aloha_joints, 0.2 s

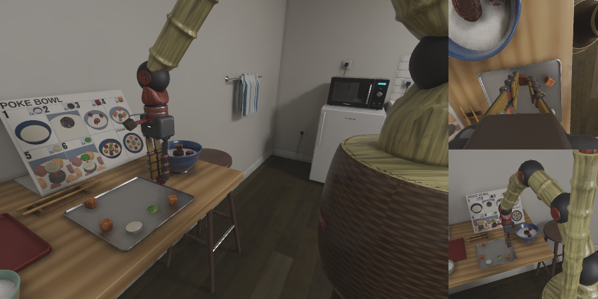R joints 9 33 30 79 1 37 111, 655 -92 927, 0 1 -100, -86 51 0, 21. Torso joints 330. Base. Camera 391 498 1242, 12 -93 -35, -99 -13 2
[0.150, 0.576, 0.529, 1.383, 0.011, 0.647, 1.946, 0.16, 0.330, 0.000, 0.000, 0.000]

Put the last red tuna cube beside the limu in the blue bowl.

[0.178, 0.529, 0.493, 1.386, 0.010, 0.728, 1.972, 0.14, 0.330, 0.000, 0.000, 0.000]
